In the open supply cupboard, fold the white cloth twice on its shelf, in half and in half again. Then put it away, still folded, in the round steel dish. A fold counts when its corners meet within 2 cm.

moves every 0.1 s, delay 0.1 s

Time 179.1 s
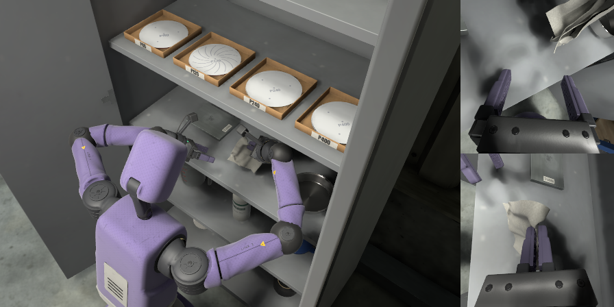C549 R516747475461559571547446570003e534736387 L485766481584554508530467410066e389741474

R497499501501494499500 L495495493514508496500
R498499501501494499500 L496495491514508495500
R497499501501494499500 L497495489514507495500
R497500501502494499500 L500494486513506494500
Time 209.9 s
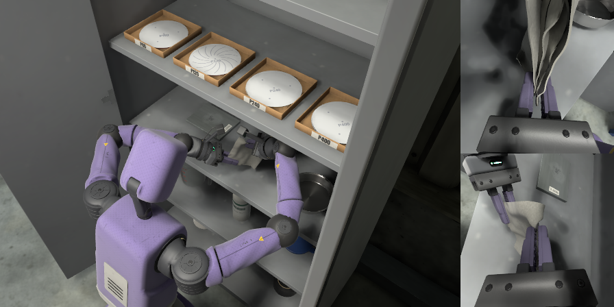C549 R515747477452558566533443575003e532736392 L507768477589545501501500400010e408743479

hold
L500500497500500500511
L500500496
L500499495
L499499495
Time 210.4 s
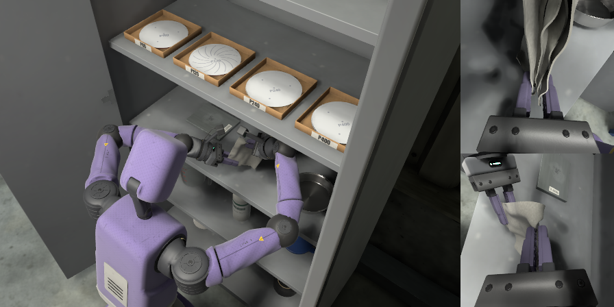C549 R515747477452558566533443575003e532736392 L507768477589545501501500400020e408743479

hold
hold
L500500498
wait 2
L499499495500500500514
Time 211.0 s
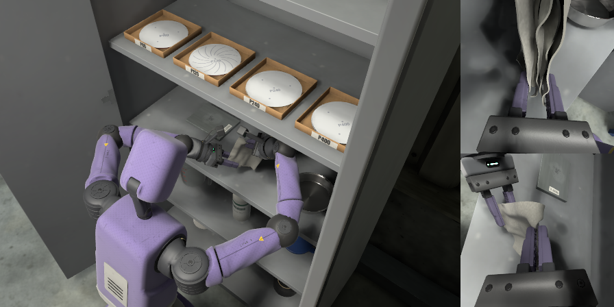C549 R515747477452558566533443575003e532736392 L507768476589545501501500400021e408744479

L499499492
L500500492
L500500492
L500499491
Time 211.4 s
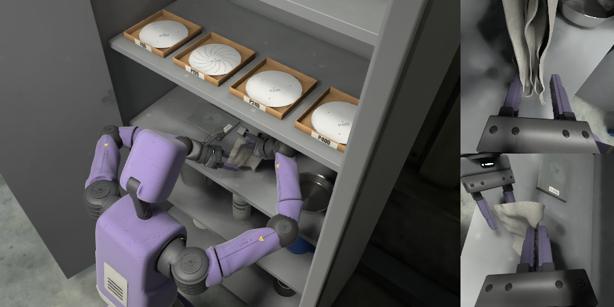C549 R515747477452558566533443575003e532736392 L507768474589545501501500400035e408744479

L500499492
L499500495
hold
hold
